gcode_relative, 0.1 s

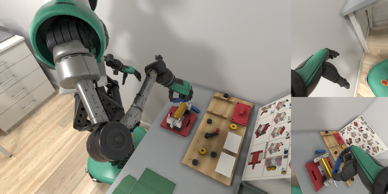R 361 -198 962, 1 1 -100, 98 -22 1, 44, tips 15 6 124, 15 86 125, 6 45 63, -10 42 56, -22 42 51. L 185 247 744, 0 0 -100, -100 0 0, 96, tips 15 12 123, 21 -106 124, 4 -106 125, -13 -107 122, -28 -104 102. Base. Camera 126 -722 1579, 10 69 -72, 97 -24 -9

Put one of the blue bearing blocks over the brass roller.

T1 G91 G1 X-8.7 Y-7.4 Z-4.2 A-0.1 B0.1 C-6.9 S28.9
